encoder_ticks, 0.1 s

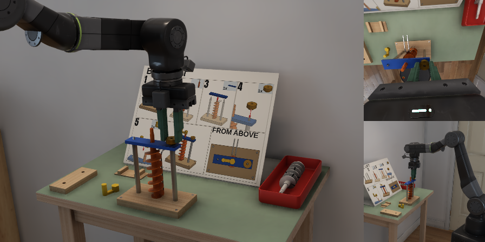R joints -3 35 64 0 81 167, 618 -32 180, 0 0 -100, 29 -96 0, 25. Torso joints 346. Camera -67 -748 531, 68 67 -31, 69 -72 -5
2009,2444,2774,2048,2970,3943,25,346

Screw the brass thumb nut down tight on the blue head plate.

2009,2444,2774,2049,2971,3942,37,346
